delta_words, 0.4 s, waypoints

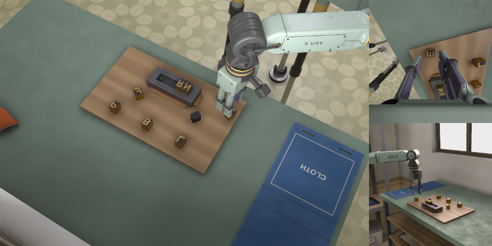R 127 848 529, -1 100 0, -71 -1 -70, 39. Camera 926, 1 88 48, 100 -1 0

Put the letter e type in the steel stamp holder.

R right 6 down 16 near 4 cw 3
